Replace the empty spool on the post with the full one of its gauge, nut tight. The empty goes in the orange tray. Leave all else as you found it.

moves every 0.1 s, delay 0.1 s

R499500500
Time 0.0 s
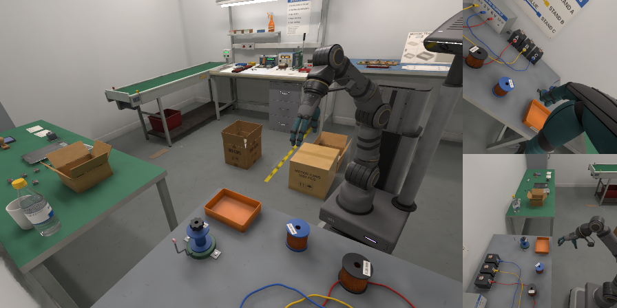C531 R549577396500600500429500429080t513490603i518589604m503589605e619582439

R499499500
R499495500e500495500
R499489500e500489500
R499482500e501482500
R499476500e500476500
R499470500e498473499
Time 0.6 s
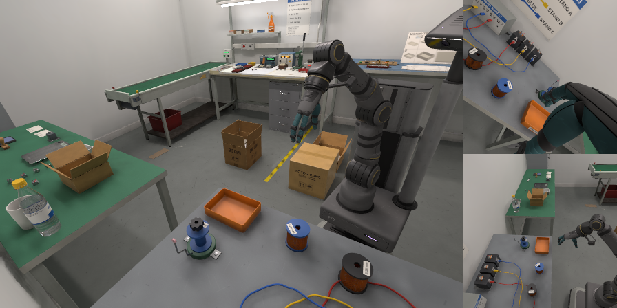C531 R549573396500600500429500429080t513490603i518589604m503589605e619580439

R500465499e495472496
R500466500e495472497
R499470500e498472498
R499472500e500472500
R499472500e500471500
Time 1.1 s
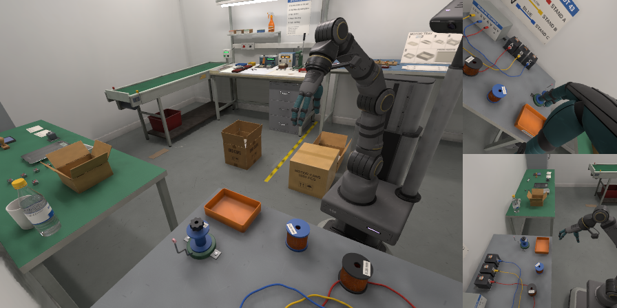C531 R549560396500600500429500429080t513490603i518589604m503589605e618567438

R499470500e499471500
R499471499e500471500
R499471500e500471500
R499472500e501471500
R500471500e500471500
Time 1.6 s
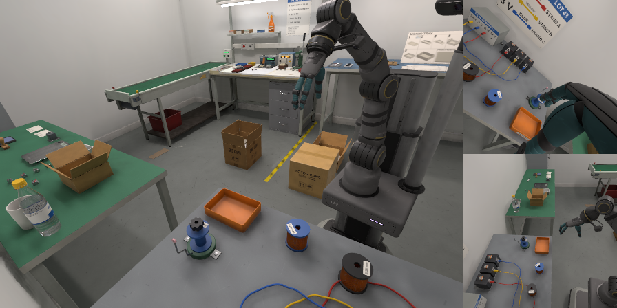C531 R549549396500600500429500429080t513490603i518589604m503589605e618556438

R499471500e500471500
R499471499e500471500
R499471500e500471500
R499471500e500471500
R499471500e500471500
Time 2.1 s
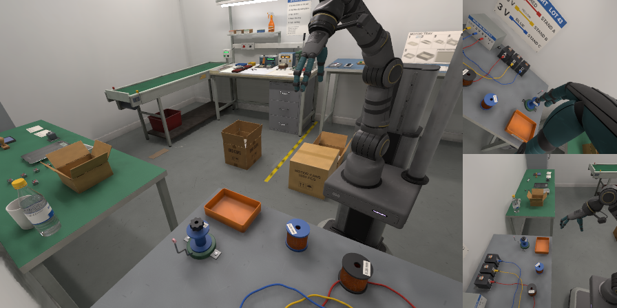C531 R549539396500600500429500429080t513490603i518589604m503589605e618547438

R499471500e500471500
R499471500e500471500
R499471500e500471500
R500471500e501471501
R499472500e501471501
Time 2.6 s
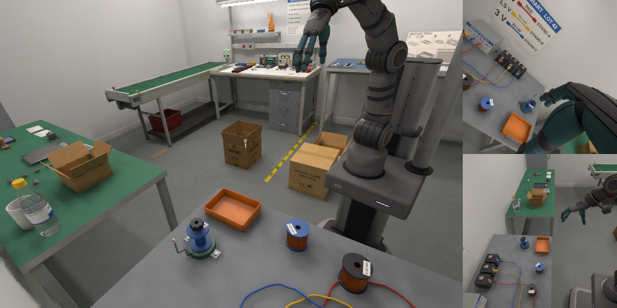C531 R549528396500600500429500429080t513490603i518589604m503589605e618536438

R499476500e504471503
R499481500e506473504
R499487499e505481503
hold
hold
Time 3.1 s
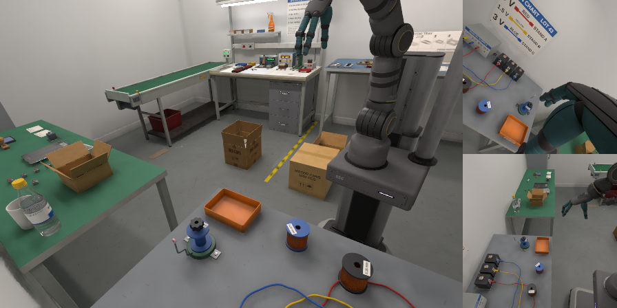C531 R549520396500600500429500429080t513490603i518589604m503589605e619525439

hold
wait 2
B502498500
B508493500
B518484500
B529475500
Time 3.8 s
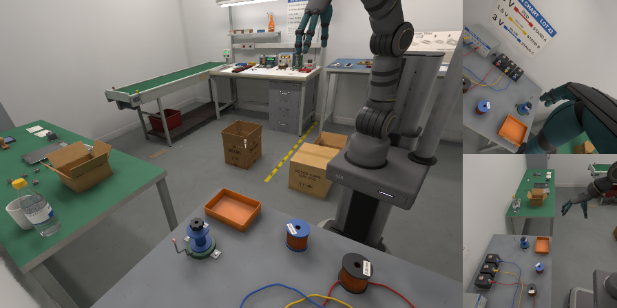C531 R547519396500600500429500429080t513490603i518589604m503589605e615524439

R495501500 B538467500
B544461500
B548458500
B550456499
B550457499
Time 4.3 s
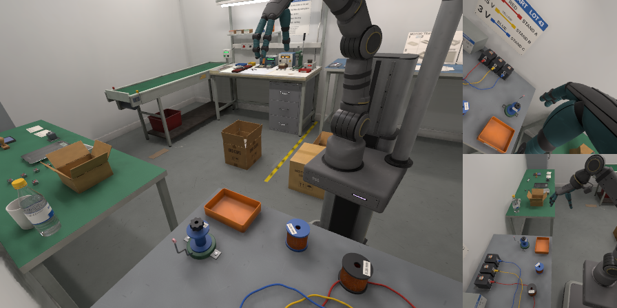C531 R523519395500600500429500429080t513490603i518589604m503589605e592524438

B547459500
B541465500
B533471500
B523480500
B512489500
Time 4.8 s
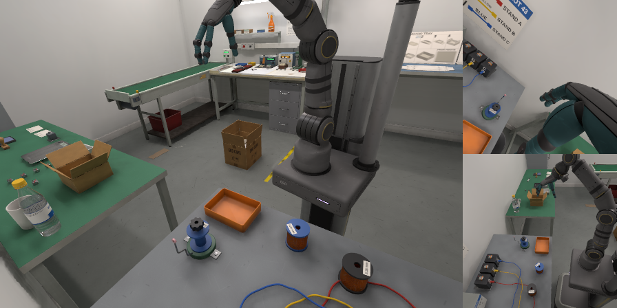C531 R493519393500600500429500429080t513490603i518589604m503589605e563524436

hold
hold
hold
hold
hold
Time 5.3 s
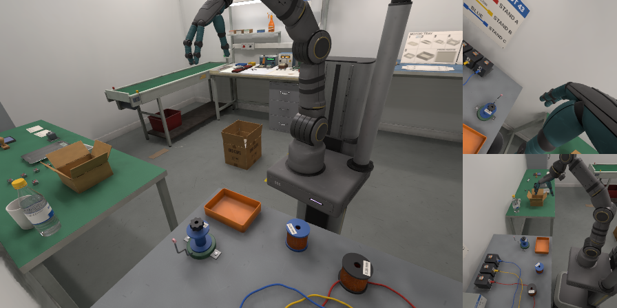C531 R489519393500600500429500429080t513490603i518589604m503589605e559524436

hold
Ri501500500
Rm501500500
Ri502500500m502500500
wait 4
R499500499500501500500i500499500
R498501498500507500500t500506501i500491501m500494500
R496504494500516500500t500511501i500486501m500488500
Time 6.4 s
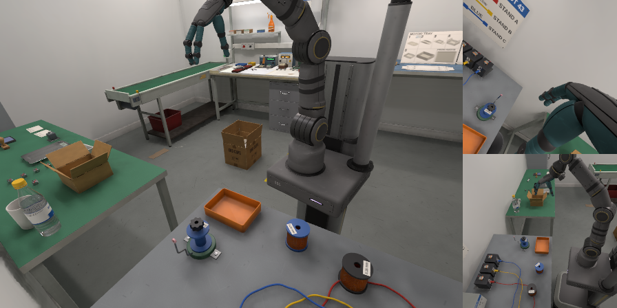C531 R489519392500600500429500430080t513490603i520588604m505589605e559524436

R493511487500529500500t500512501i500486501m500488500
R489520478500540500500t500512500i500490500m500488500
R485529469500548500500t500505500i500496500m500495500
R481537463500552500500t500505500i500497500m500495500
R479545459500553501500t500507500i500497500
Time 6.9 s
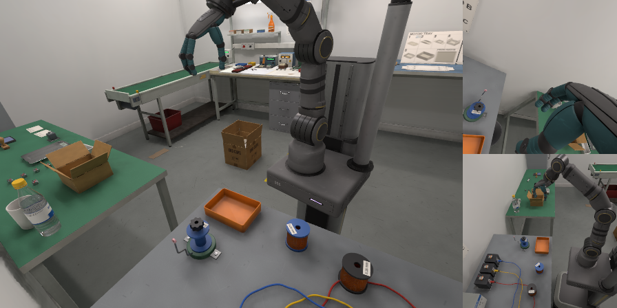C531 R486526386501600500406501467056t513504605i520572605m505574605e561524435

R479552457500554501500t501526497i499488499m500488498
R479560457500554501500t500504500i500498500m500498500
R479566458500554501500t500496500i500502500
R480572460500551502500i501506500
R482575464500547502500
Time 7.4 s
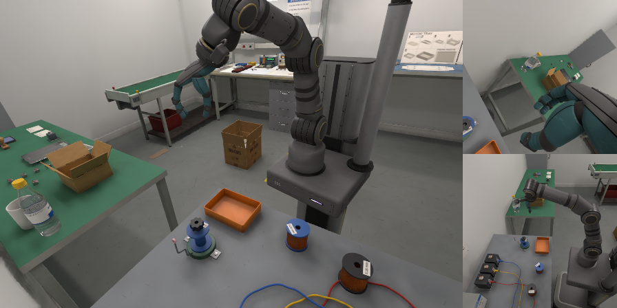C531 R478547370501600500407501537044t513513605i520568605m505570605e550527421

R485579469500543501500
R487581473500539501500
R489583478500534500500
R491583483500530500500
R493578488500524500500
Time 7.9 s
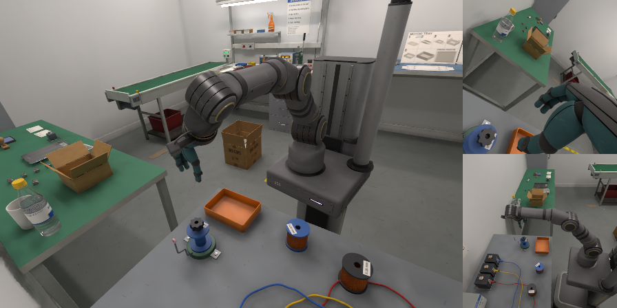C531 R473578358500600500440500580050t513508605i520570605m505571605e538540402

R496571492500519500500
R497558496500514500500
R499544498500509500500
R499527500500505500500
hold
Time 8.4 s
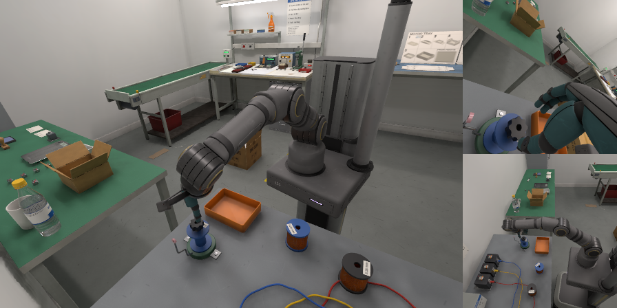C531 R471603355500600500460500592050t513508605i520570605m505571605e532551394

hold
R500501501
hold
hold
R499509500
R498519500t500503500i500497500m500497500
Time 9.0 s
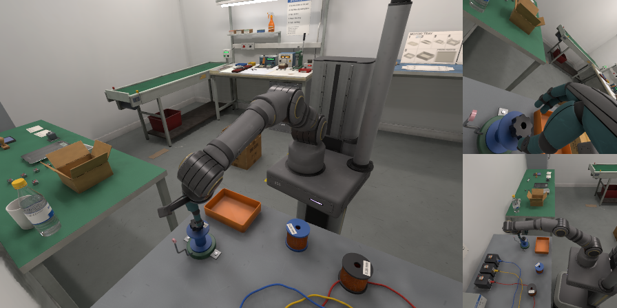C531 R471605355500600500461500592050t513508605i520570605m505571605e532552394

R498525500t500504500i500498500m500499500
R499523500t500510499i499495500m500496499
R499516500500501500500t500505500i500496500m500496500
R500508500500499500500t500508500i500491500m500491500
R499503500499484500500t500509500i500489500m500489500
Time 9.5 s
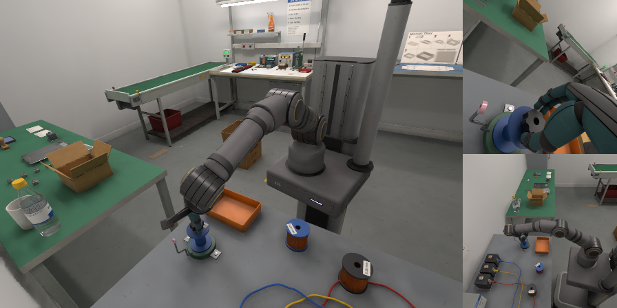C531 R471613355500600500462500592038t513515604i520565605m505566605e531553393

R499500500499464500500t500503500i500498500m500499500
R499499501499445500500t500509498i499498499m500499499
R500499501500432500500t501517496i499495499m500496498
R500500501500426500500t500521494i499492498m500493497
R500499502500423500500m500492497
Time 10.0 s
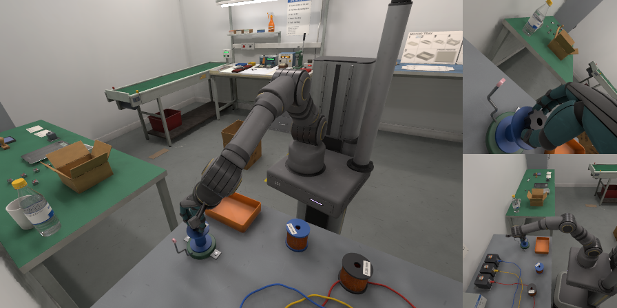C531 R470613354501600499418501558029t515519604i519559605m505561605e537543400

R500499503500423500500t499523493i499490497m500489497
R500499503500424500500m500490498
R500500503500429501500t498522493i499491498e494487543
R499500503499434501500
R498501502499437501500
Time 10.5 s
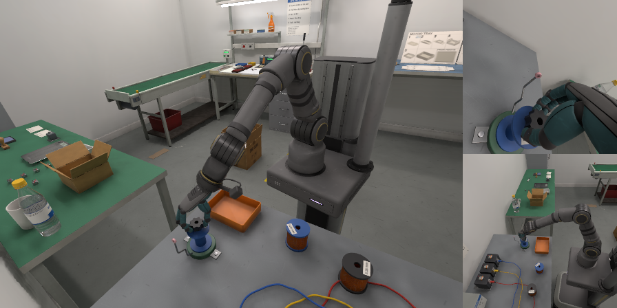C531 R471613354502600501407502462027t515520604i520559605m505561605e541531417

R497501502499436500500
R497500501499434500500
R496499501498430499500
R496498500497426499500
R496498500497424499500
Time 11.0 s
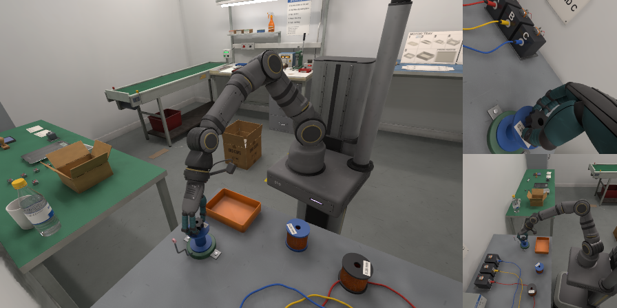C531 R472613355500600503470503405027t515520604i519558605m505561605e525537435

R496498500497423499500
R496499500498428499500t497523493i500492498
R497499500498436499500t497518496i500494499m500494498
R498500499499454499500t498506499i500498499m500498499
R498500499499476499500t499499500i499500500m500501500
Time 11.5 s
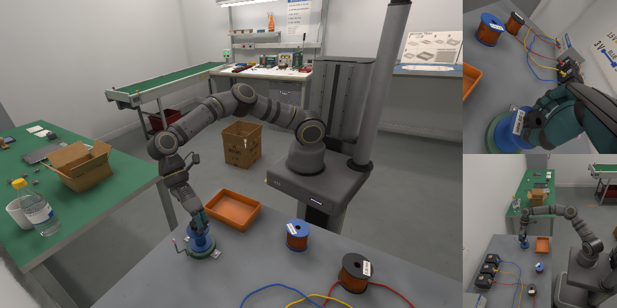C531 R471613355499600500560501420028t516519604i521558605m506560605e506560434

R498500499500506499500t499499500i499501500m500501500
R498500499500532499500t498498500i499501500m500502500
R499500500500554499500t498499500i499502500m500503500e518463542
R500500501500567500500t498496500i500505500m500505500
R500500501500574500500t498496499i500506500
